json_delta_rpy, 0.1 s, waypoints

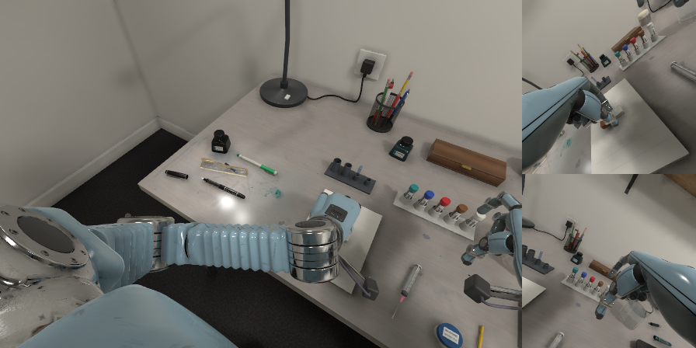R 518 -165 126, 25 17 -95, 97 0 26, 50, tips 16 38 127, 16 140 127, 7 69 81, -9 63 72, -20 61 62. L 449 46 25, 0 0 -100, -100 0 0, 0, tips 18 -71 128, 16 -106 127, 6 -66 81, -10 -64 58, -22 -62 51. Camera 132 42 538, 54 35 -77, 55 -84 0

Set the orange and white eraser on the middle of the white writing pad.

{"right": {"position": {"x": -0.6, "y": 0.4, "z": 0.1}, "rotation": {"roll": -0.1, "pitch": 0.5, "yaw": -0.1}, "thumb": {"thumb_x": -0.1, "thumb_y": 0.1, "thumb_z": 0.0}, "index": {"index_x": 0.0, "index_y": 0.0, "index_z": -0.1}, "middle": {"middle_x": 0.0, "middle_y": -0.1, "middle_z": 0.7}, "ring": {"ring_x": -0.2, "ring_y": 0.1, "ring_z": -0.4}, "little": {"little_x": 0.9, "little_y": -0.1, "little_z": 0.6}}, "left": {"position": {"x": 1.3, "y": 0.2, "z": 2.7}, "rotation": {"roll": 0.0, "pitch": -0.1, "yaw": 0.1}, "grip": 0.03, "thumb": {"thumb_x": 0.0, "thumb_y": 6.0, "thumb_z": -1.0}, "index": {"index_x": 0.0, "index_y": -4.0, "index_z": 0.0}, "middle": {"middle_x": 0.4, "middle_y": 0.7, "middle_z": -0.5}, "ring": {"ring_x": -0.2, "ring_y": -0.3, "ring_z": -0.3}, "little": {"little_x": 0.7, "little_y": 0.0, "little_z": -0.2}}}
